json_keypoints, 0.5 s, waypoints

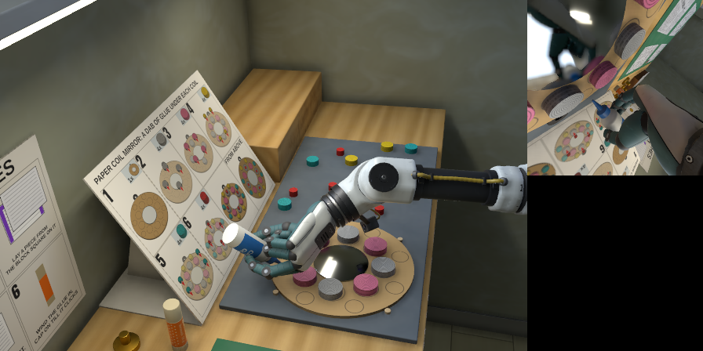R 575 -247 78, 96 -19 -21, 10 91 -40, 29, tips 16 23 124, 23 66 125, 7 67 125, -10 42 56, -22 42 51. Base. Camera 465 486 684, 10 -84 -53, -99 -8 -7
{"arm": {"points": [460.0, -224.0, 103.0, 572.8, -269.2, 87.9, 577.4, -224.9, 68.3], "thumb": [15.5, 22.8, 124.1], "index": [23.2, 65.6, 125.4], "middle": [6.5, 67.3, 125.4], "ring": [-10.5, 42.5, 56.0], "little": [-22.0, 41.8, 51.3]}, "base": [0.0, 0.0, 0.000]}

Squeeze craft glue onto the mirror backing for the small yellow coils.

{"arm": {"points": [461.3, -223.6, 90.5, 575.5, -261.1, 75.3, 578.7, -230.4, 61.1], "thumb": [16.9, 42.8, 119.0], "index": [22.0, 55.9, 122.5], "middle": [5.8, 57.6, 122.0], "ring": [-10.2, 42.4, 56.0], "little": [-21.4, 41.3, 51.6]}, "base": [0.0, 0.1, 0.000]}
